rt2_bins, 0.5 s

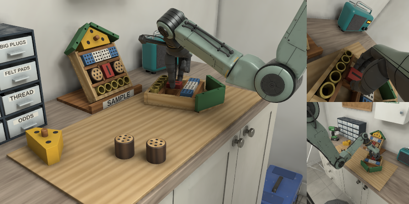R 598 -72 73, 1 -2 -100, 38 -93 2, 33, tips 19 29 148, 31 81 150, 8 81 150, -13 52 67. Base. Camera -59 805 469, 60 -69 -40, -76 -65 0

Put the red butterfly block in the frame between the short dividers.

0 128 128 128 128 128 128 173 127 117 129 129 135 129 128 134 130 128 128 128 128 128 128
